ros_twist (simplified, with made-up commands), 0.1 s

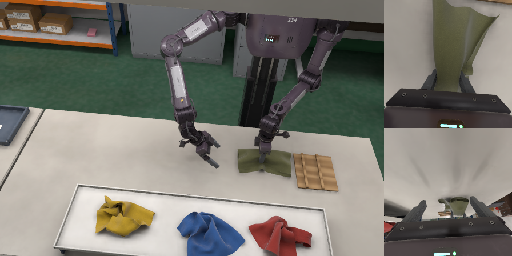R 462 -225 862, -1 67 -74, -100 -1 0, 110. L 420 -17 838, 0 0 -100, 100 2 0, 50. Base. Camera 1524 -283 2130, -69 -4 -72, -9 100 3

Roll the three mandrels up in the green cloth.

right_twist: {linear: {x: 0.000, y: 0.000, z: 0.000}, angular: {x: 0.00, y: 0.00, z: 0.00}}
right_gripper: {position: 0.110}
left_twist: {linear: {x: 0.002, y: 0.003, z: 0.009}, angular: {x: 0.00, y: 0.00, z: 0.00}}
left_gripper: {position: 0.041}
cmd_vel: {linear: {x: 0.000, y: 0.000}, angular: {z: 0.00}}
